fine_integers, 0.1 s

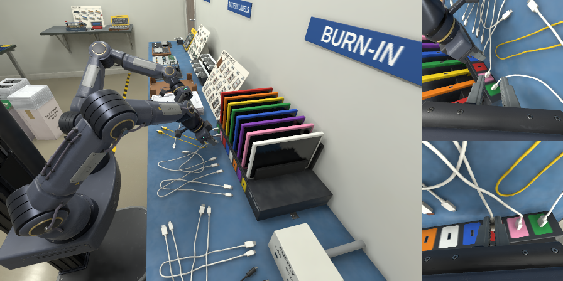R 612 62 41, 57 6 -82, 0 100 7, 7. L 547 204 113, 36 -70 -62, -28 55 -79, 26. Base. Camera 432 -585 607, 20 74 -64, 97 -24 1
61233,6228,4121,262,25324,887,686,54692,20396,11274,-6214,25794,-12555,2646,0,0,0

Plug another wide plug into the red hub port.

62666,6428,3630,124,25329,210,409,54721,20386,11198,-6186,25828,-12555,2646,-4,1,2
